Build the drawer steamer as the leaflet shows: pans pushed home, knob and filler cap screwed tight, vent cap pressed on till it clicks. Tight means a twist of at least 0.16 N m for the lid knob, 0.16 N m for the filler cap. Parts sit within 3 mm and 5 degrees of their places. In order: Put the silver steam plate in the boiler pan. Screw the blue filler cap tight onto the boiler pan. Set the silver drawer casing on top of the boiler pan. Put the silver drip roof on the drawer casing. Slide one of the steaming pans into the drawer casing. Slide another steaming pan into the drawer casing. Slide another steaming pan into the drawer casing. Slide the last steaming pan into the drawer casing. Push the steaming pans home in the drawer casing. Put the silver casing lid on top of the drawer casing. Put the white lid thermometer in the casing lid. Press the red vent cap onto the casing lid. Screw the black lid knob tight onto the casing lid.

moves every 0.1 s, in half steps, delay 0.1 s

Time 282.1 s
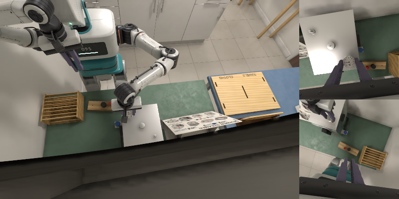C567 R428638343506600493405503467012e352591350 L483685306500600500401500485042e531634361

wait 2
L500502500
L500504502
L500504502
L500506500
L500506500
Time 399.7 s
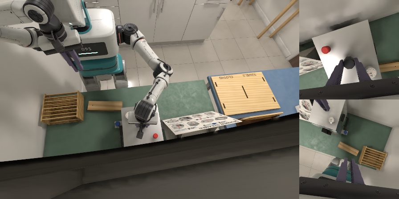C567 R428638343506600493405503467012e352591350 L502691292500600500400500501039e527655355

L500500500500500500520e506496503
hold
hold
hold
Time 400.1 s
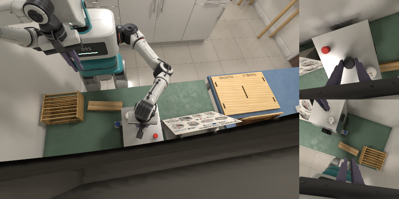C567 R428638343506600493405503467012e352591350 L502691292500600500400500501046e527655355

hold
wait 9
L500500500500500500492
hold
hold
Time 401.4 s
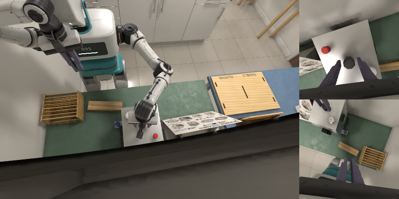C567 R428638343506600493405503467012e352591350 L502691292500600500400500501050e528655355

L500500500500500500492
hold
L500500500500500500492
hold
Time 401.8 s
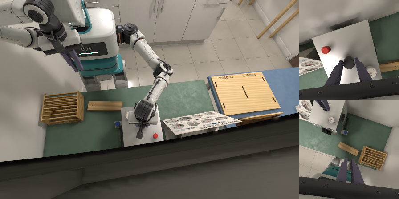C567 R428638343506600493405503467012e352591350 L502691292500600500400500501039e527655355

L500500500500500500492
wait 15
L500500500500506500500
L500500500500518500500
L500500500500526500500
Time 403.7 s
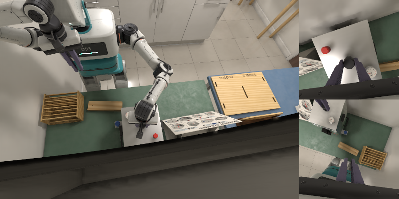C567 R428638343506600493405503467012e352591350 L502691292500600500400500507039e528655355

L500500500500530500500
L500500500500530500500
L500500500500530502500
L500500500500530502500
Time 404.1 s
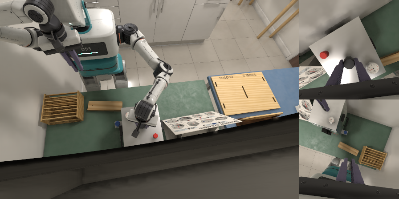C567 R428638343506600493405503467012e352591350 L502691292499600500404499527039e528655355

L500500500500530500500
L500500500500530500500
L500500500500530502500
L500500500500530500500
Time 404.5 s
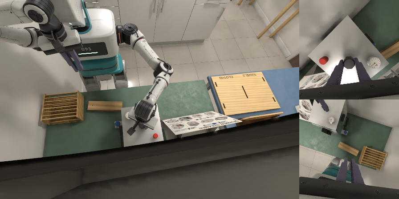C567 R428638343506600493405503467012e352591350 L502691292499600500413499549039e528654355

L500500500500530500500
L500500500500528502500
L500500500500528500500
L500500500500530500500
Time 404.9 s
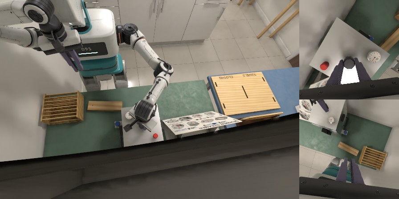C567 R428638343506600493405503467012e352591350 L502691292499600500426499567039e528654355

L500500500500530502500
L500500500500530500500
L500500500500530500500
L500500500500524502500
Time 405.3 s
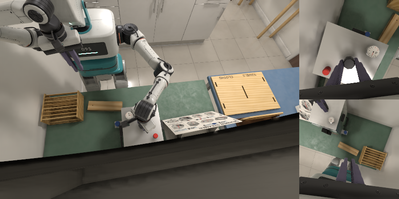C567 R428638343506600493405503467012e352591350 L502691292499600500446499584039e528654356

hold
L500500500500502500500
hold
hold
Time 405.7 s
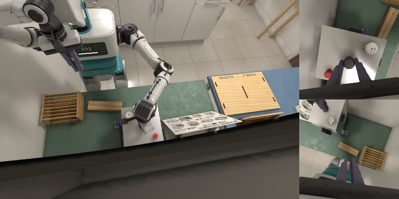C567 R428638343506600493405503467012e352591350 L502691292499600500451500587039e528654356

L500500500500514500500
L500500500500540500500
L500500500500558500500
L500500500500566500500
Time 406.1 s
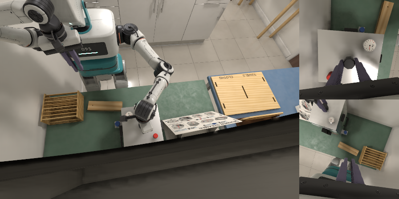C567 R428638343506600493405503467012e352591350 L502691292499600500481500598039e528654356

L500500500500566500500
L500500500500566500500
L500500500500566502500
L500500500500566502500
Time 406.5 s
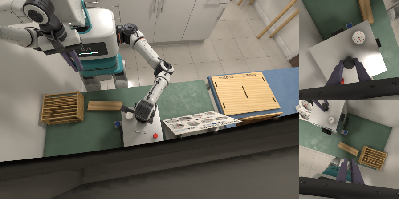C567 R428638343506600493405503467012e352591350 L503691292499600501526500597039e528653356

L500500500500566500500
L500500500500566500500
L500500500500566500500
L500500500500566502500
